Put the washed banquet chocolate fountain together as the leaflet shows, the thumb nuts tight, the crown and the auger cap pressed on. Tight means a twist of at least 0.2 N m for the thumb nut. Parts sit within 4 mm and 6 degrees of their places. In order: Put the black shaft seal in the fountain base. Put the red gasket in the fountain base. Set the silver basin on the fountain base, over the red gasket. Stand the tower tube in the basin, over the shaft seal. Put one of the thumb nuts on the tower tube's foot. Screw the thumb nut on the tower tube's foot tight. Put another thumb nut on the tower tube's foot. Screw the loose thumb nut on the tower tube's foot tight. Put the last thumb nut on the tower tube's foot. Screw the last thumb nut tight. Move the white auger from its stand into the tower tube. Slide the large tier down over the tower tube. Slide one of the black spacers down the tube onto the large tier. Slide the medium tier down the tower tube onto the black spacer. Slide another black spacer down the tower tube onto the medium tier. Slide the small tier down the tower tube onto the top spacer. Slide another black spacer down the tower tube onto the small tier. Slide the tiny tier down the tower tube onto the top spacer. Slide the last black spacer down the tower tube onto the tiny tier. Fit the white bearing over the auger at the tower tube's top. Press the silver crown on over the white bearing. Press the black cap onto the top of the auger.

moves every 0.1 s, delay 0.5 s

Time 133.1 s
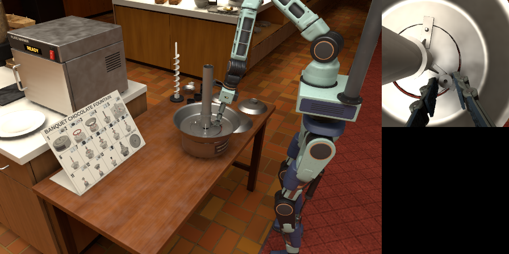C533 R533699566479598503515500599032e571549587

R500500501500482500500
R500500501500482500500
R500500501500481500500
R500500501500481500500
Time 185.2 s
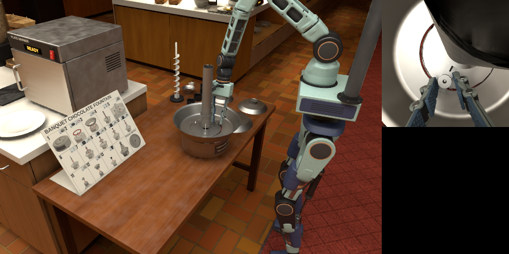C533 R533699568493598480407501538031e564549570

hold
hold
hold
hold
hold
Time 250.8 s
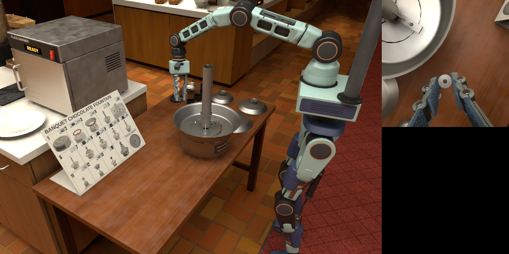C533 R488685604505598479403500476024e552578581

R508500482500483499500
R509500482500482499500
R508500481500482500500e500493486
R507500481499483500500
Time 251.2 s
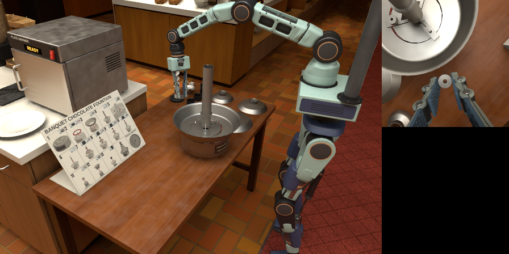C533 R490680597510598481412500452024e553573577

R507500482499483500500
R507500482500483500500
R507501482500483499500e502492496
R507502484500484499500e503493502
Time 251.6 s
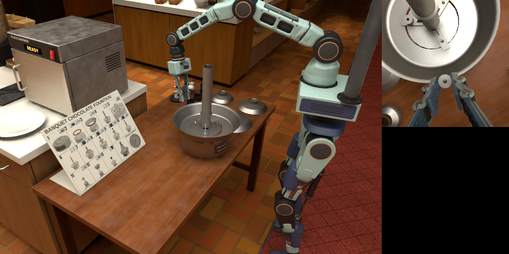C533 R493680589515598485428500430024e553569571

R507505487500487500500e504495503
R507507489500490500500e504497504
R507508490500492500500e503499506
R507510493500494500500e502501508
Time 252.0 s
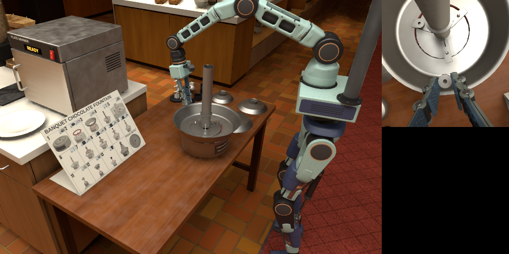C533 R496680581519598489449500414024e553566568

R507513495499495500500e501503510
R506514495499496500500e500505510
R506514496500497500500e500506510
R506514496500497500500e501506510
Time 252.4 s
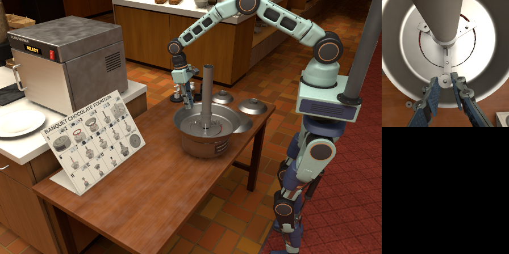C533 R499683576521598493464501407024e554565570

R506512496500497500500e501505510
R506512496500497500500
R505511497e500505506
R503509497500499500500
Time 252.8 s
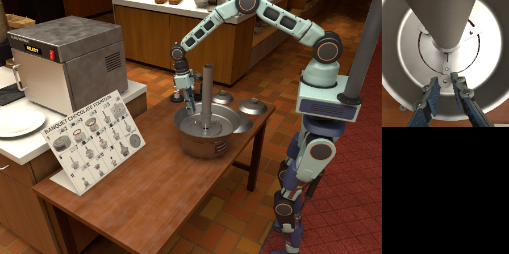C533 R501689574521597494470500405024e555567574

R502506499e501504506
R501504499
R501503500
R501502499
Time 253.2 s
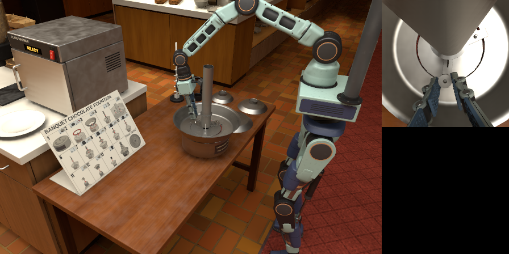C533 R504695572522597495474500403024e554569577

hold
hold
hold
hold
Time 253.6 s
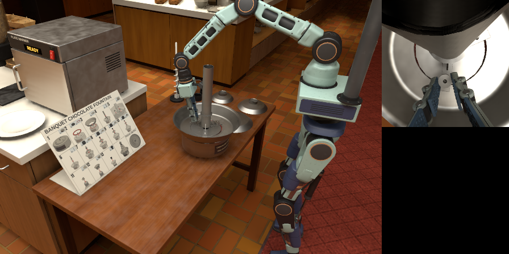C533 R504697572522598495474500403024e554571578

R500501500
R500502500
R499502500
R499502500
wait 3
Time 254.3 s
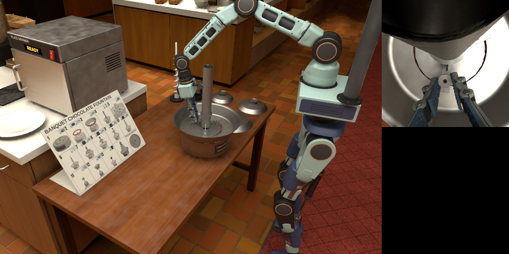C533 R505697571522597495474500403024e554571578

hold
R500501500
hold
R500502500
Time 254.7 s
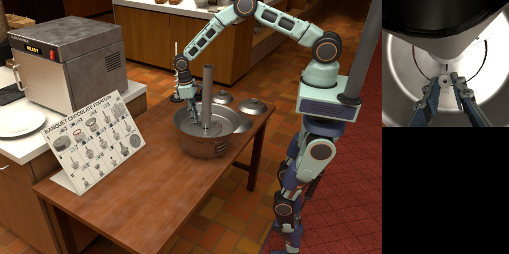C533 R504698571522597495474500403024e554572578

hold
R500501500
R500501500
R500502500
hold
R500500500
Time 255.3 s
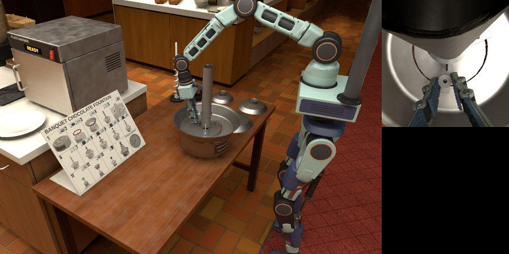C533 R505699572522597495474500403024e554572578

hold
hold
hold
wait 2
R500501500
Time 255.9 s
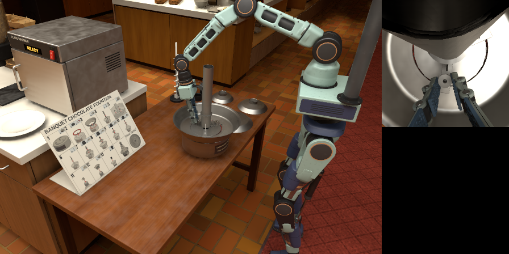C533 R505699572522597495474500403024e554572578

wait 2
R500502500500504500500
R500502500500508500500
R500502500500513500500
R500502501500516500500
R500502501500517500500
R500502501500518500500
R501502501500518500500
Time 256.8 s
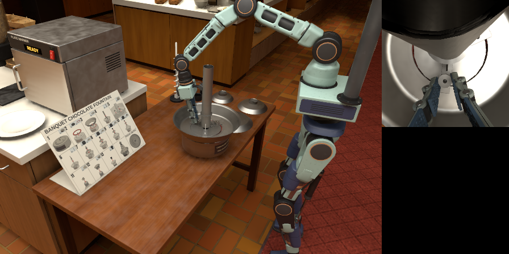C533 R505699572521597494471500404024e554572579

R501501501501518500500
R501501501501518500500
R501501501500518500500
R501501501500518500500
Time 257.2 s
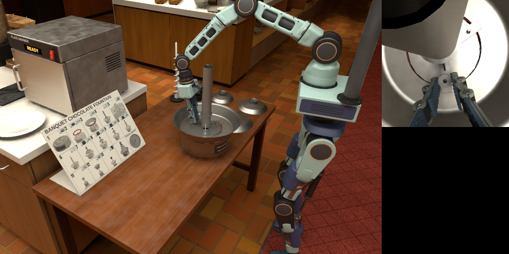C533 R505699572519597489450500414024e555571581

R501501501500517500500
R501501501500517500500
R501501500500517500500
R501501500500517499500
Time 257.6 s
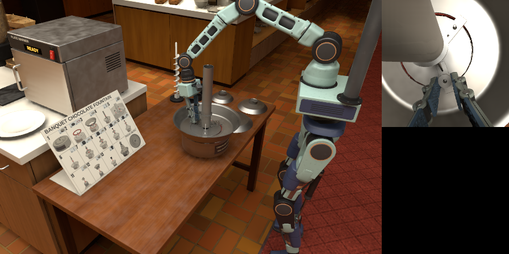C533 R506699572515598484428500431024e557569582

R501501500500517499500
R501501501501517500500
R501501501501517500500
R501501500500514499500
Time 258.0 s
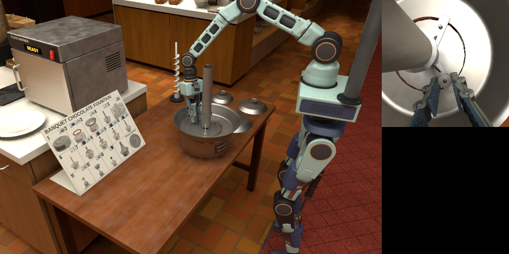C533 R506699572510598480412500452024e558567583

R501501500500510499500
R501501500500506500500
hold
hold
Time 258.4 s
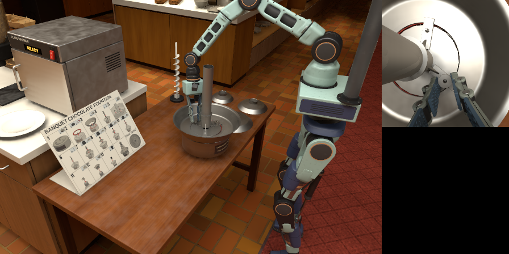C533 R507699572505598479403500476024e560564583

hold
hold
R500500500
R500499500
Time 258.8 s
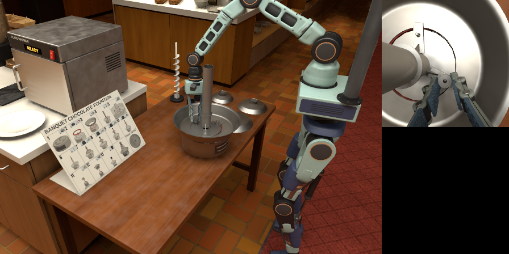C533 R507699572502598478401500490024e560563583

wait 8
R500500500
hold
hold
R500500500500500499515
R500500500500500499507
hold
hold
R500500500500496501500
R500500500500489501500
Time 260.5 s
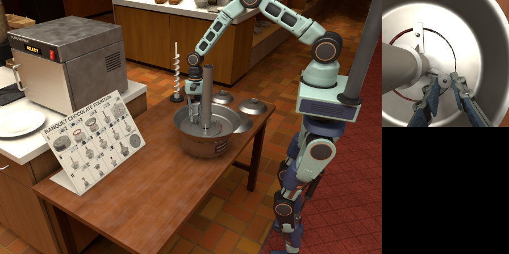C533 R507699572503598478401500489025e560563583

R499500500500481500500e495506497
R498500500500474499500
R498501499500470500500
R499501499500469500500
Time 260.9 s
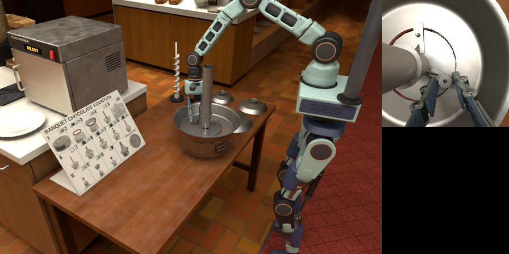C533 R507699572503598478401500487031e560563583

R499500499500469500500
R499500499500469500500
R499500499500469500500
R499500499500470500500
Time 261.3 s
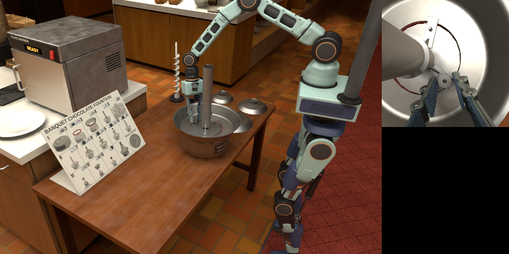C533 R506699572511597480412500453031e558567582

R499500498500473500500
R500500499501478500500
R499500499500486501500
R500500499500494500500
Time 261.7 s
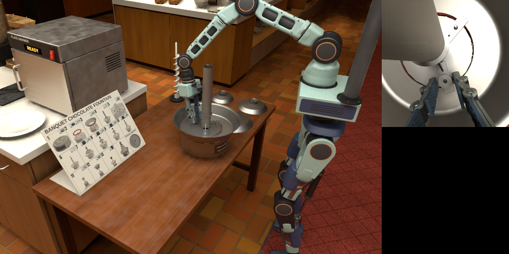C533 R505699572519597487443500418031e555571581

hold
hold
hold
R500500500500500501485
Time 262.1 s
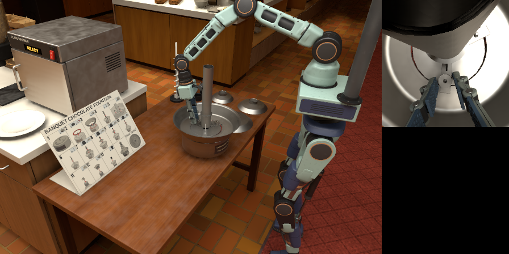C533 R504699571521598494474500404031e554572579

hold
R500500500500500500500
hold
hold
hold
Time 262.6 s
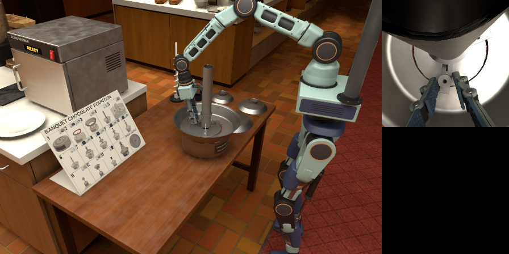C533 R505699571522597495475500403031e554572579

hold
hold
R500500500500507500500
R500500501500515500500
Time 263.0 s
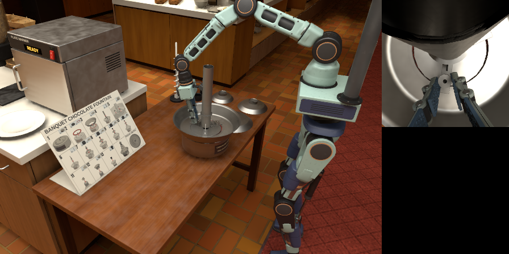C533 R505699572521598495475500403024e554572579

R500500501500523500500
R501500501500529500500
R501500501500531500500
R501500501500531500500e504492501
R501500501500530500500
R501500501500530499500
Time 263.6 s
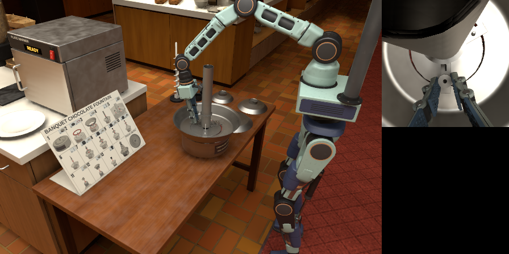C533 R505699572520598491456500410024e555572580

R501499501500531499500
R502499501500530499500
R502499500501524500500
R501500500501518500500
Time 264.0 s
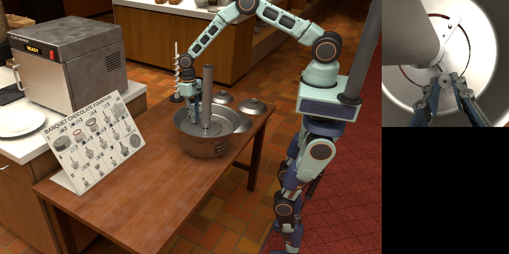C533 R506699572513598482419499441023e557568582

R501500500500510499504
hold
hold
hold
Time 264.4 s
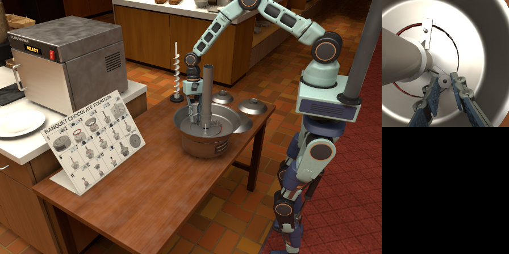C533 R507699572504598478402500480023e559564583

hold
hold
R501500500500500500514
R501500500500500500508
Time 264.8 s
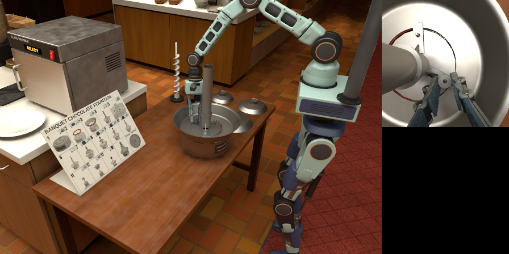C533 R507699572503598478401500489023e560563583

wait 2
R499500500500499500500
R499500500500493500500
R499500500500485500500
R499500500500477500500
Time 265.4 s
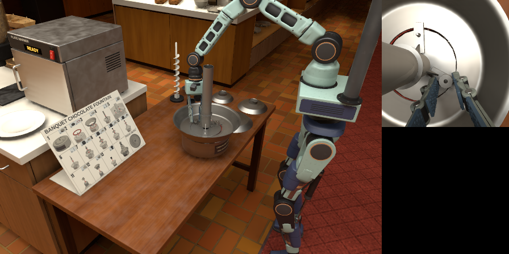C533 R507699572502598478401500489031e560563583

R498500500500472500500
R498500500500470500500
R498500499500469500500
R498500498500469500500
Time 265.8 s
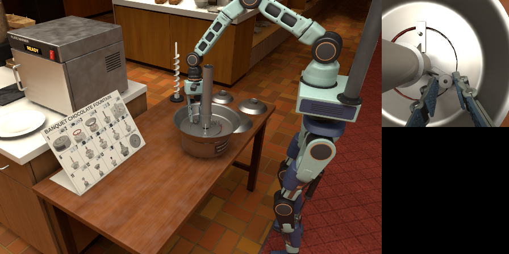C533 R507699572505597478402500478031e559564583

R499500499501469500500e494506491
R499500499500469500500
R500500498500470500500
R499500499500475500500
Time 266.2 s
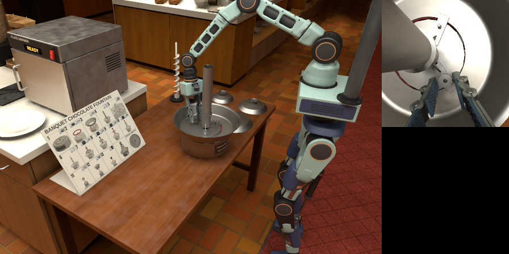C533 R506699572514597482422500438031e557569583

R499500499500482500500
R500500500500491500500
R500500500500497500500
hold
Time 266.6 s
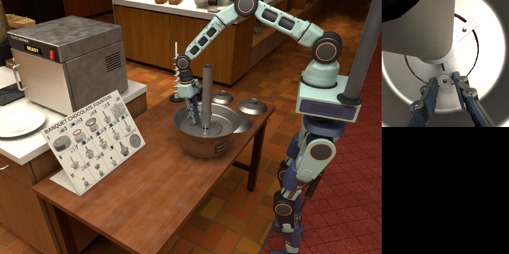C533 R505699572520597491459500409031e555572580

hold
R500500500500500500485
hold
hold
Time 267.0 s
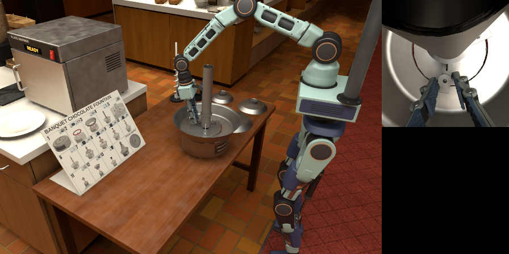C533 R505699572522597494475500403031e554573579

hold
hold
hold
hold
hold
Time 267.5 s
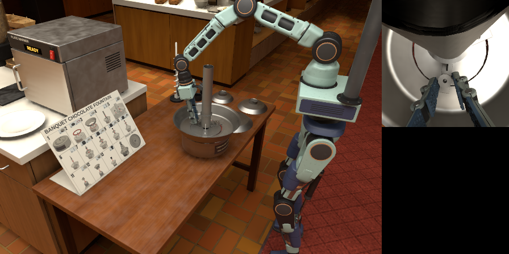C533 R504699572522597494475500403024e554573579

R500500500500508500500
R500500501500516500500
R501500501500523500500
R501500501501528500500
R501500501501531500500
R501500501500531500500
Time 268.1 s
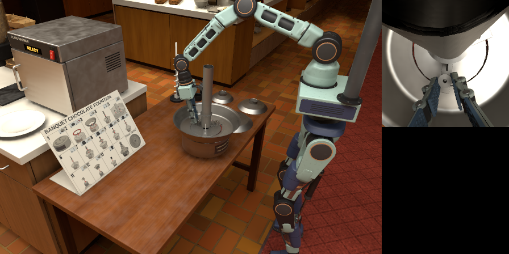C533 R505699572521597494471500404024e554573580

R501500501500531500500
R501500501500530500500e504490499
R501500501500530500500
R501500500500530499500
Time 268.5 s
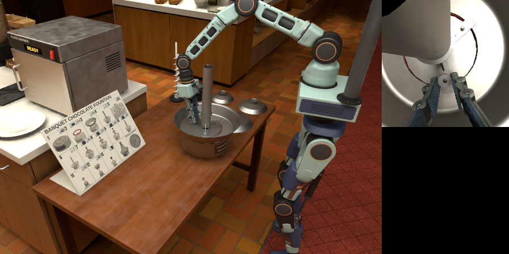C533 R505699572517598486436500424024e556570582

R501500500500525499500
R501500500501518499500
R501500500501510499500
hold
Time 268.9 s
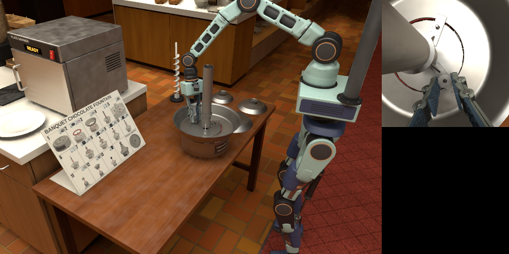C533 R506699572508598479408499461024e558566583

hold
R500500500500499500514
R500500500500500500507
hold
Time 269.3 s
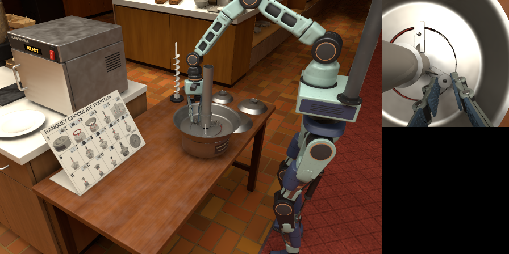C533 R507699572502598479401500489024e560563582

hold
R500500500500498500500
R500500500500492500500
R499500500500485500500
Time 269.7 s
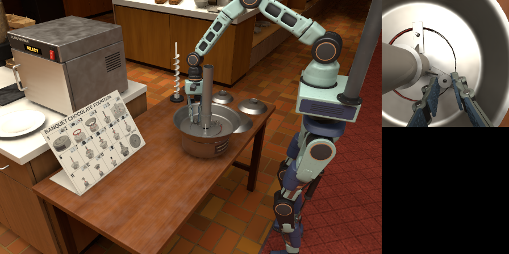C533 R507699572502598478401500489031e560563582

R499500500500478500500
R499500500500472500500
R498500499500469500500
R498500499500469500500
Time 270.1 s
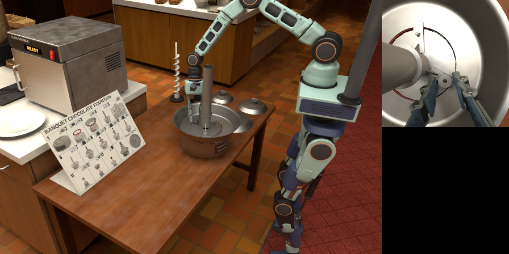C533 R507699572503598479401500484031e560564582

R499500499500469500500
R499501499500469500500
R499500498500469500500
R499500498500470500500
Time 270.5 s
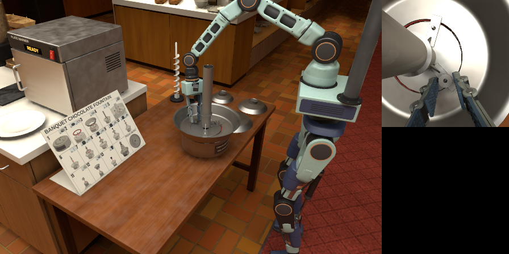C533 R506699572512598481415500447031e558568583

R499500499500476500500
R500500499500482500500e497501492
R500500500501490500500
hold
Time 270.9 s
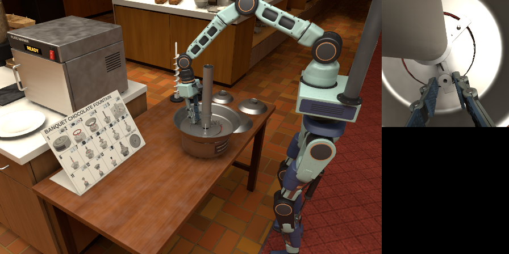C533 R505699572519598489449500414031e555571581

R500500500500500500500
hold
R500500500500500500485
hold
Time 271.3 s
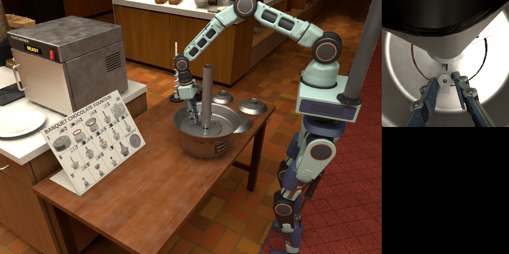C533 R505699572521598495475500403031e554572579

hold
hold
hold
hold
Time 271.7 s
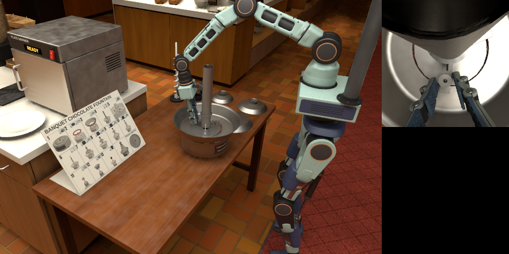C533 R505699572521598495475500403031e554572579

R500500500500507500504
R500500501500516500500
R501500501500523500500
R501500501500528500500
R502500501500530500500
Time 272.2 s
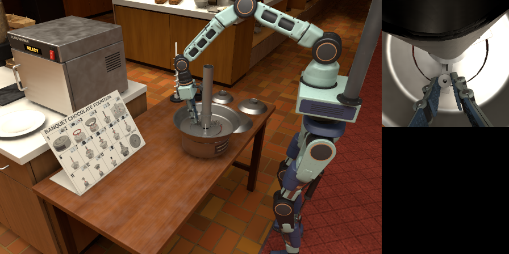C533 R505699572521598495475501403023e554572578

R502500501500531500500
R502500501500531500500
R502500500500530499500
R502500500500531499500
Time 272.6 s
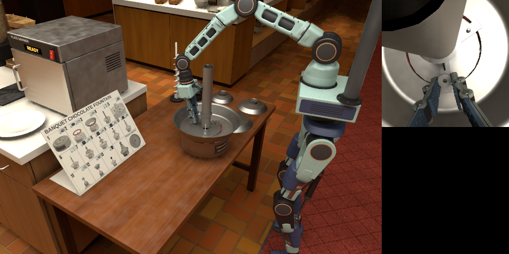C533 R505699572518598488445500416023e555571581

R502500500500530499500
R502500500500525499500
R501500500500518499500
R501500500500509499500
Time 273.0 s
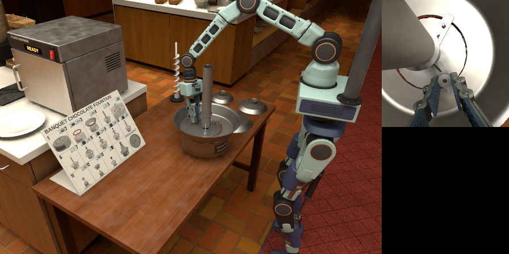C533 R506699572510598481413500451023e558567583

hold
hold
R500500500500500500515
R500500500500500500508
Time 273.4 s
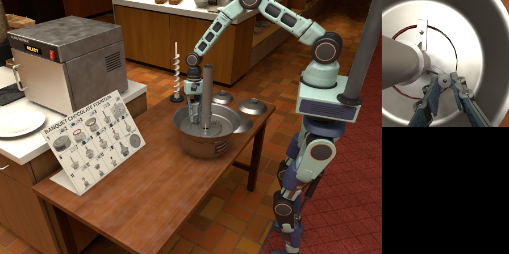C533 R507699572503598478401500487023e560564583

R500499500
hold
R500500500500499500500
R500500500500493500500
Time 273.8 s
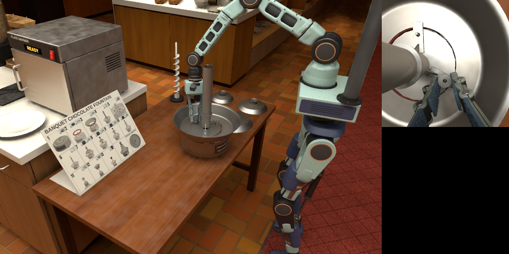C533 R507699572503598478401500489025e560564583

R499500500500485500500
R498500500500477500500
R498500499500472500500e493509497
R498500499500470500500
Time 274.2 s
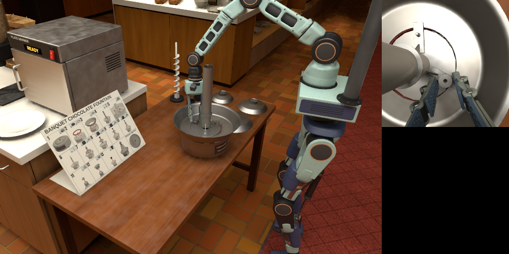C533 R507699572503598478401500488031e560563583

R499501499500469500500
R499500500500469500500
R499500499500469500500
R499500498500469500500
